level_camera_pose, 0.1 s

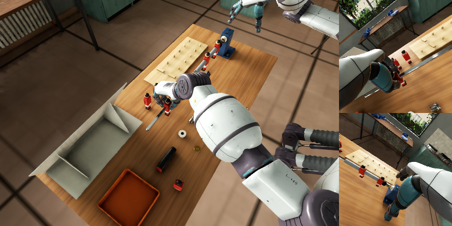R 371 556 870, 0 100 0, -82 0 57, 119, tips 21 -14 152, 30 130 154, 6 130 155. L -3 683 481, 0 100 0, 82 0 -57, 18, tips 21 -38 153, 33 -77 154, 9 -76 155. Camera 1619, 1 84 54, 100 -1 0
R593639467500600500418500557119t500500500i500500500m500500500 L499671370500600500582500443018t500500500i500500500m500500500

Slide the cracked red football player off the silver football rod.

L491671358500600500583500444003t502478493i499511497m499512495
